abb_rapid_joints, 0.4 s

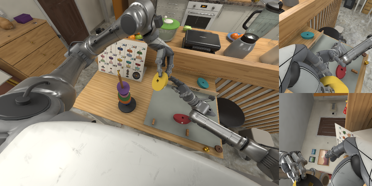R joints 22 49 -65 104 18 50 143, 461 -81 238, -42 68 60, 82 56 -6, 104, tips 9 -11 133, 24 112 135, 7 113 135, -11 43 71. L joints 58 42 -34 131 95 -86 63, 434 9 336, -61 -20 -76, -64 70 33, 19, tips 16 -35 135, 25 -71 137, 7 -70 137, -11 -43 72. Torso joints 812. Base. Camera 120 20 655, 49 16 -86, 31 -95 0
T_ROB_R: MoveAbsJ [22.2,49.1,-64.6,104.2,17.8,49.7,142.8], vmax, fine, tool0;
T_ROB_R: g_MoveTo 103.7;
T_ROB_R: Set_thumb [8.7,-10.7,132.8];
T_ROB_R: Set_index [24.4,111.9,135.0];
T_ROB_R: Set_middle [6.6,113.0,135.1];
T_ROB_R: Set_ring [-10.7,43.3,71.4];
T_ROB_L: MoveAbsJ [57.7,41.7,-33.9,130.8,95.5,-86.2,62.6], vmax, fine, tool0;
T_ROB_L: g_MoveTo 19.0;
T_ROB_L: Set_thumb [15.9,-35.2,135.3];
T_ROB_L: Set_index [25.4,-70.7,137.1];
T_ROB_L: Set_middle [6.5,-70.1,137.5];
T_ROB_L: Set_ring [-10.7,-43.4,71.6];
Set_torso [812.0];
Set_base [0.0,0.0,0.0];

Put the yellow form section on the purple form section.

T_ROB_R: g_MoveTo 103.5;
T_ROB_R: Set_thumb [8.6,-10.7,133.1];
T_ROB_R: Set_index [24.3,111.9,135.1];
T_ROB_R: Set_middle [6.6,112.8,135.1];
T_ROB_R: Set_ring [-10.7,43.0,71.7];
T_ROB_L: MoveAbsJ [58.3,50.1,-25.6,128.9,109.7,-88.7,74.9], vmax, fine, tool0;
T_ROB_L: g_MoveTo 4.4;
T_ROB_L: Set_thumb [19.0,-53.4,130.0];
T_ROB_L: Set_index [24.6,-61.9,134.9];
T_ROB_L: Set_middle [6.1,-61.1,134.3];
T_ROB_L: Set_ring [-11.2,-43.4,71.5];
